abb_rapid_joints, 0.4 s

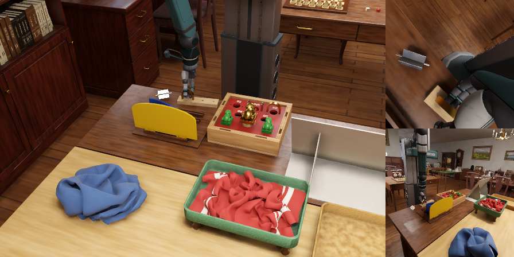R joints 20 85 111 -16 144, 357 -101 45, 58 16 -80, -77 -21 -60, 33, tips 16 24 123, 21 70 124, 4 75 125. Torso joints 936. Base. Camera 1563 618 972, -68 -39 -62, -47 88 -5
MoveAbsJ [20.2,85.2,111.1,-16.2,144.3], vmax, fine, tool0;
g_MoveTo 33.1;
Set_thumb [15.7,24.3,123.5];
Set_index [21.1,70.2,124.3];
Set_middle [4.3,74.6,124.7];
Set_torso [936.1];
Set_base [0.0,0.0,0.0];

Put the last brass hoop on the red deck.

MoveAbsJ [20.1,85.3,110.9,-16.2,144.4], vmax, fine, tool0;
g_MoveTo 33.8;
Set_thumb [15.0,25.0,124.1];
Set_index [21.0,69.4,125.2];
Set_middle [4.3,69.9,125.0];
Set_base [-0.1,0.0,0.0];
